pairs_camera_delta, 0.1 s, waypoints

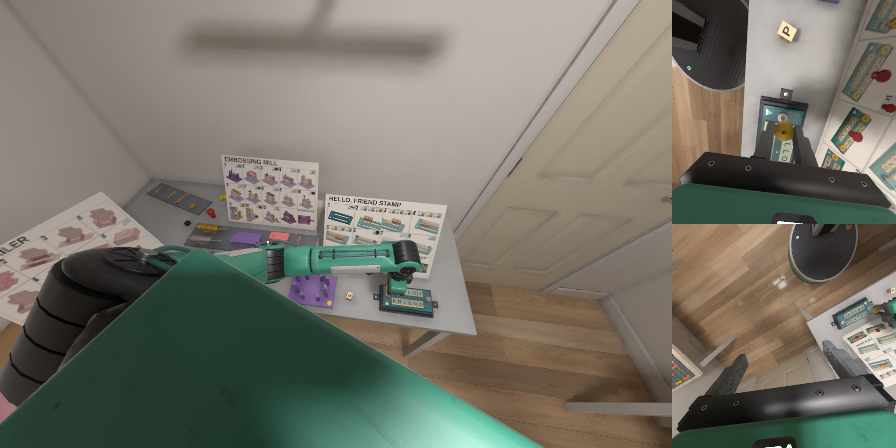R 529 177 282, 0 62 78, -88 -38 30, 110. L 185 216 760, 0 62 78, 14 -78 61, 26. Base. Head 29 52. Camera 826, 0 -62 -78

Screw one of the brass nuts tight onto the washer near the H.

R: position x=-1 y=+0 z=+0 rotation rx=+0.0 ry=+0.1 rz=+0.0 | L: position x=+0 y=+6 z=+8 grip=-26 | base forward=+0 left=-1 turn_left=+0.0 | head pan=-0.5 tilt=-0.1
